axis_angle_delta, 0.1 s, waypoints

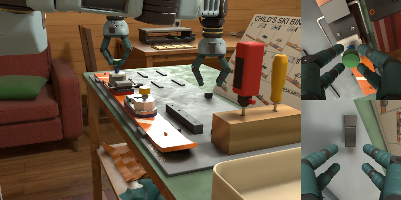R 592 -101 895, 0 0 -100, 89 -45 0, 38, tips 19 -27 131, 19 27 131, -19 27 131, -19 -27 131. L 354 115 937, 0 0 -100, -92 38 0, 20, tips 19 18 131, 19 -18 131, -19 -18 131, -19 18 131. Base. Camera 89 -955 1140, 32 90 -30, 94 -34 0

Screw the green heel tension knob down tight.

right position: 0.0 -0.1 0.0; rotation: 0.18 0.37 -0.91 0.5; index: 0.0 0.0 0.0; middle: 0.0 0.0 0.0; ring: 0.0 0.1 0.0
left position: 0.0 0.0 0.0; rotation: 0.00 0.00 1.00 62.9; gripper: 2.0; thumb: 0.0 0.0 0.0; index: 0.0 0.0 -0.1; middle: 0.0 -0.1 0.0; ring: 0.0 0.0 0.0
base: 0.0 0.0 0.0
